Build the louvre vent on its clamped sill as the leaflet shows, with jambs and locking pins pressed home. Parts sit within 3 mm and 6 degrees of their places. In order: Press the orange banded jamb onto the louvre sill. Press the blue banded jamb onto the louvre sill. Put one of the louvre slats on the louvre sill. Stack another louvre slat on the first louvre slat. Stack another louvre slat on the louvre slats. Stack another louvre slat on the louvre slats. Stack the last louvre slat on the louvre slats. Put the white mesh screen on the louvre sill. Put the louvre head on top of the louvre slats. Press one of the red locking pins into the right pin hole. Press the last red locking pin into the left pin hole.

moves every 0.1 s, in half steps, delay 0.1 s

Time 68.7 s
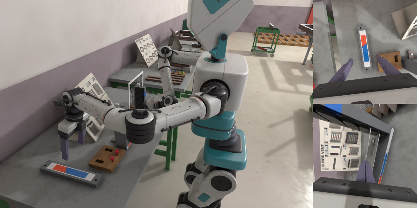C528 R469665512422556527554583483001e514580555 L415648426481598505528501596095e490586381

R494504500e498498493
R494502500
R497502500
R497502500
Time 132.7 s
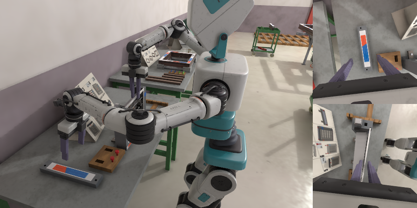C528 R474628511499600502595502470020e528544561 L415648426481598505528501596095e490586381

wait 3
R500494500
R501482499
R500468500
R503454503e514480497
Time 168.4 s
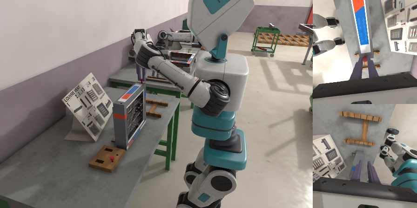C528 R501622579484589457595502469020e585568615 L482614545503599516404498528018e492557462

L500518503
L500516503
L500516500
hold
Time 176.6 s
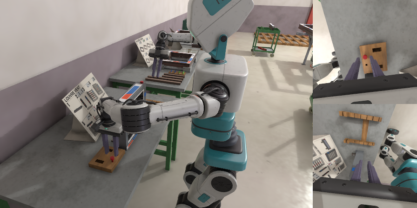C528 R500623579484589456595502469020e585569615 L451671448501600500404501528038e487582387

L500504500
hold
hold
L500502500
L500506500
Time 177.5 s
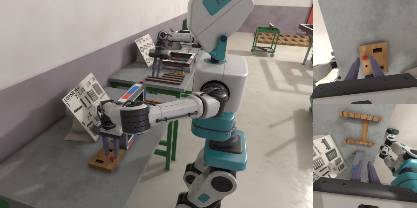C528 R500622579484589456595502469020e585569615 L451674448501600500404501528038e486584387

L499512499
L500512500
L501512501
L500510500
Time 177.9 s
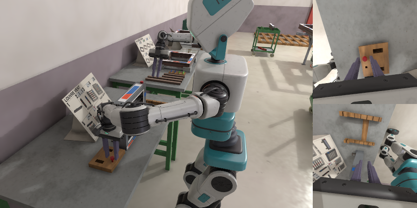C528 R500622579484589456595502469020e585569615 L451677448501600500404501528038e486585388

L497508500
L497506500
hold
hold
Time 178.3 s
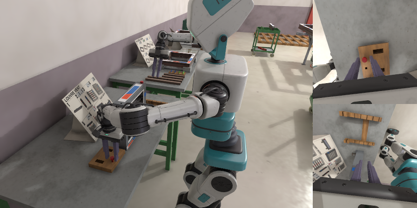C528 R500622579484589456595502469020e585569615 L451678448501600500404500528038e486585388

L501500501500500500462
hold
hold
hold
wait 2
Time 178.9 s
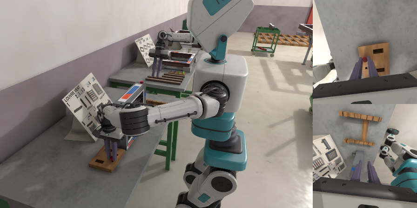C528 R500622579484589456595502469020e585569615 L451678448501600500404501528018e485585388

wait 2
L500494497
L500486497
L501478499
L503472500
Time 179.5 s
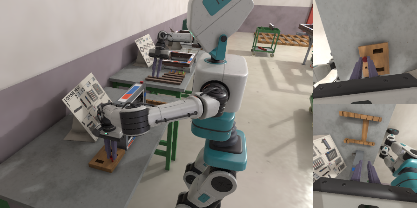C528 R500622579484589456595502469020e585569615 L451676448500600501404500528018e486584387

L503470500
L503468500
L501464501
L500456506e503476500
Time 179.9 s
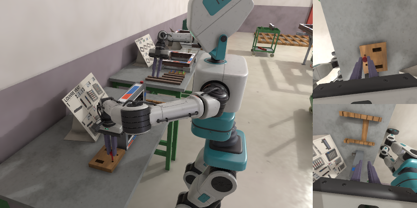C528 R500622579484589456595502469020e585569615 L451668448500600500404500528018e487582386

L502438507
L503420511
L504414510
L506414508
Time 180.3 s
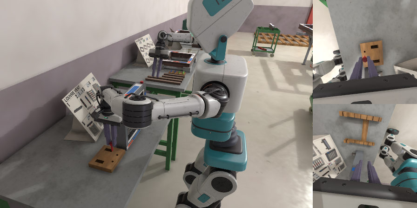C528 R500622579484589456595502469020e585570615 L452655450500600501404500528018e488577386

L504414510e504464504
L504414510
L504414510
L504416510
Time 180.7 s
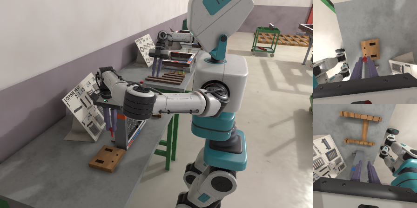C528 R500622579484589457595502469020e585569615 L453633452500600500404500528018e489568387

L503414508e504462513
L504414507
L504416513
L506420523
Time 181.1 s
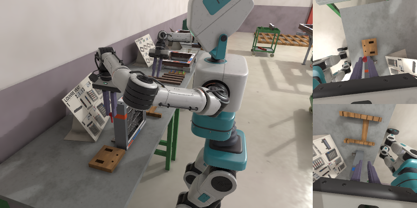C528 R500622579484589457595502469020e585569615 L454615454500600501404500528018e490561390

L509432542
L514448561e495464554
L518468568
L518486568
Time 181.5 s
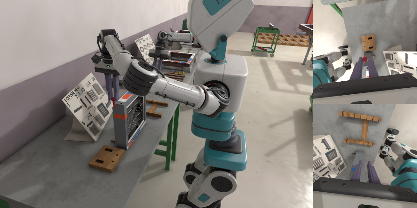C528 R500623580484589456595502469020e585569615 L457603466501600500404501528018e489554400

L517498560
L514504552
L512512539
L508520527
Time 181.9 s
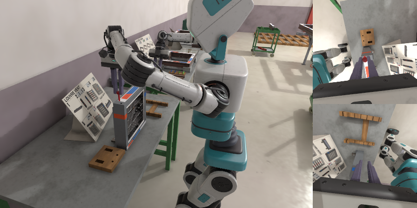C528 R500622580484589457595502469020e585569615 L460603477501600500404501528018e486553409

L506520517e497500509
L504516510
L501508504
hold
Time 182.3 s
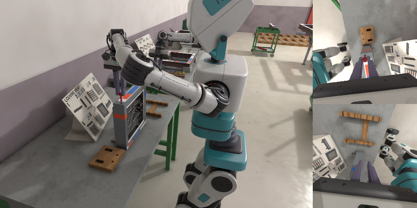C528 R500622579484589457595502469020e585569615 L461607480501600500404501528018e486553410

hold
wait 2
L500500500500500503500
L499502501501500504500
L499502501501500504500
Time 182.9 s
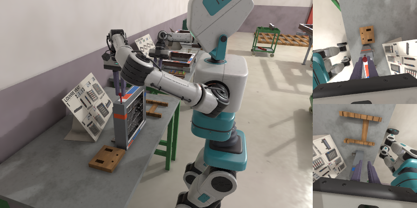C528 R500622579484589456595502469020e585569615 L461607480499600500404499528018e486553410

L500502500
L500502500
L500504500
L500504500
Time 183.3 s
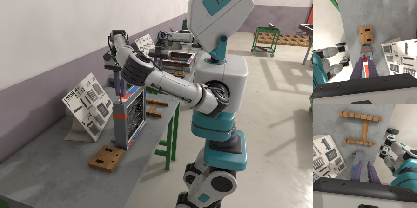C528 R500622579484589456595502469020e585569615 L461607480498600501404498528018e486553410

L500504500
L500506500
L500506500
L500506500
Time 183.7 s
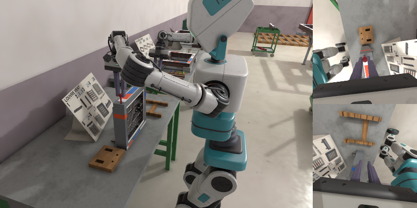C528 R500622579484589456595502469020e585569615 L461609480498600501404498528018e486554409

L500506503
L500510503
L500510500
L500510500
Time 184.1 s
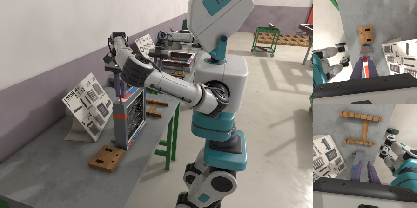C528 R500622579484589457595502469020e585569615 L461610480498600501404498528018e486554410

L500508500
hold
hold
hold
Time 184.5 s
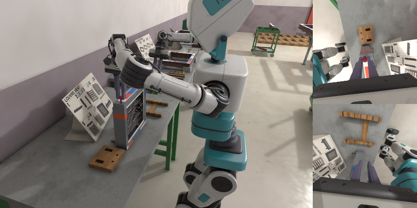C528 R500622579484589456595502469020e585569615 L461611480498600501404498528018e485555409

L500502500
L500506500
L500508500
L500510500
L499510499
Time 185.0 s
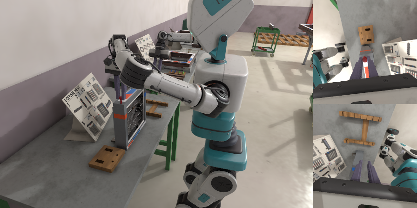C528 R500622579484589456595502469020e585569615 L461612480498600501404498528018e485555409

L499510499
L500510500
L500510500
L500510500
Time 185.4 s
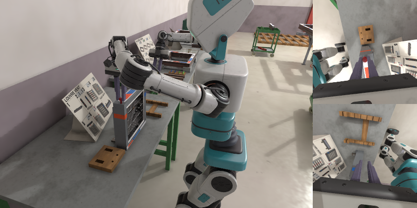C528 R500622579484589456595502469020e585569615 L461613480498600501404498528018e485556409

L499512499
L499512499
L499514499
L499516499
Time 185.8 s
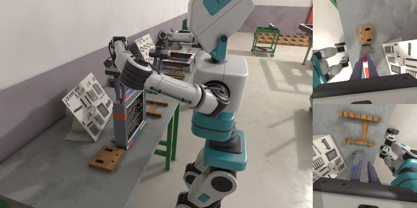C528 R501622579484589457595502469020e585569615 L461614480498600501404498528018e485556409

L499516499
L499518499
L499516499
L499516499
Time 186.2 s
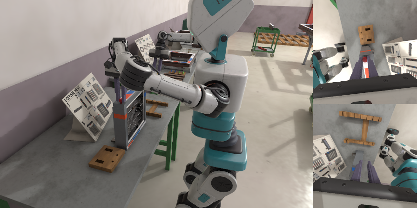C528 R501622579484589456595502469020e585569615 L461615480498600501404498528018e485557409

L499516499
L499516499
L499516499
hold
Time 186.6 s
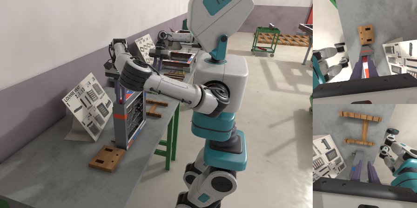C528 R501622579484589456595502469020e585569615 L461616480498600501404498528018e484557408

L499514499
L499514499
L499514501
L499516501
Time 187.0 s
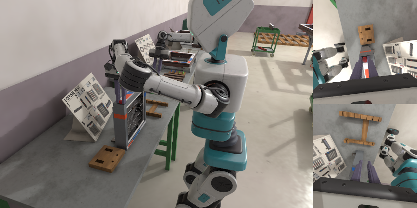C528 R501622579484589457595502469020e585569615 L461617480498600501404498528018e484558408

Le500498500
L499514501
L499516501
hold
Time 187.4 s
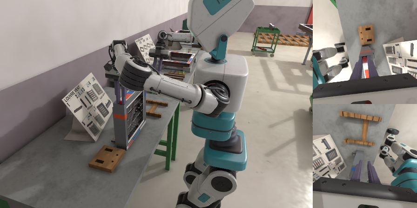C528 R501622579484589457595502469020e585569615 L461618480498600501404498528018e484557409

hold
L500510500500500500533
L500506500
L500504500
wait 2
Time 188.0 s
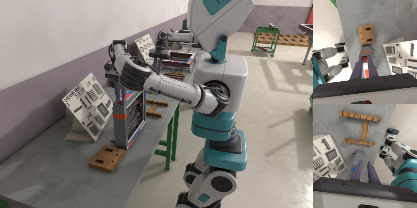C528 R500622579484589456595502469020e585569615 L461618480498600501404498528023e484557408

L503502500
L503492500
L500478500
L499464499
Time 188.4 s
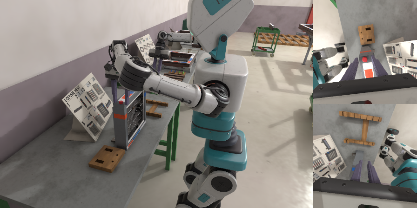C528 R500622579484589456595502469020e585569615 L461617480498600501404498528051e485556409

L498454493
L501452473
R500500500500500500540 L503456450500500500540e519484463
R500500500500500500540 L503472433500500500540
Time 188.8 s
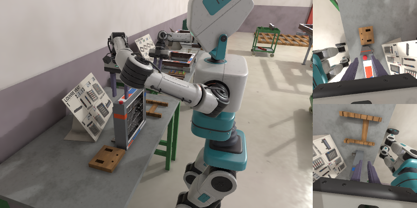C528 R500622580484589456595502469020e585569615 L461607476498600501404498528051e487553404

R500500500500500500540 L501486426500500500540
R500500500500500500540 L500490425500500500540
R500500500500500500540 L500488422499500499539
L501488421e527508443
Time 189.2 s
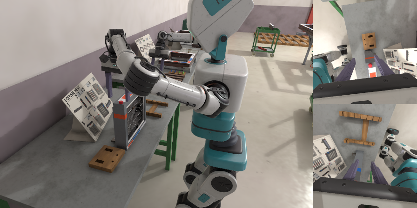C528 R500622580484589456595502469060e585569615 L461603460498600502404497528091e492556391

L501488424
L503490431
L502492441
L502494449
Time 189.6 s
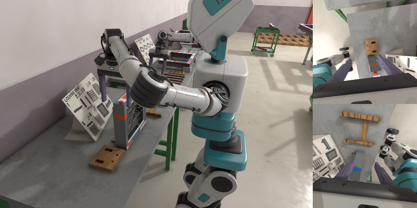C528 R500622580484588456595502469077e585569615 L462601446498600501404498528102e496558382

L503494459
L502496469
L500498477
hold
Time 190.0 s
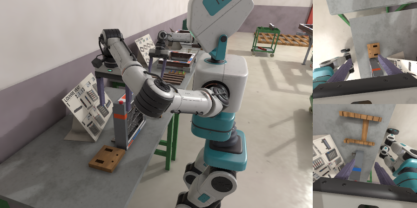C528 R500622580484589456595502469077e585569615 L462600437498600501404498528102e500560376

hold
hold
L500500500
hold
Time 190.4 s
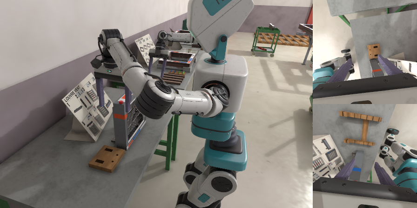C528 R500622580484589456595502469077e585569615 L462600435498600501404498528102e500561375

hold
hold
hold
hold
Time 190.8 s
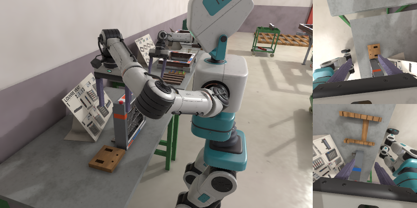C528 R500622580484589456595502469077e585569615 L462600435498600501404498528102e500561375

hold
hold
hold
hold
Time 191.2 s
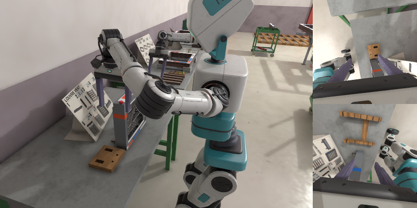C528 R500622580484589456595502469077e585569615 L462600435498600501404498528102e500561375

done
